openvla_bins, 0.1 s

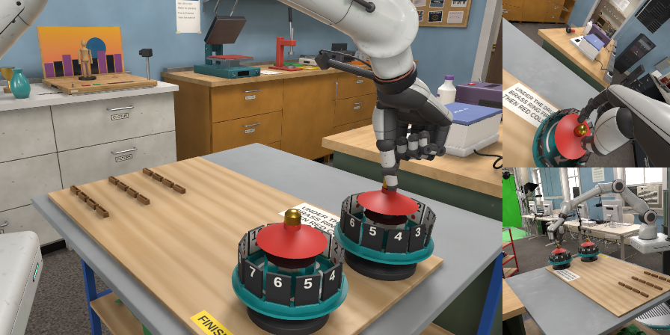R 263 15 762, -3 95 30, 74 -18 65, 10, tips 7 44 177, 37 87 179, 9 63 102, -14 59 91, -31 57 82. Base. Camera 465, 2 -94 -34

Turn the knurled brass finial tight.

128 128 128 128 128 128 0 131 131 128 126 124 127 128 128 128 128 128 128 128 128 128 128 128 128
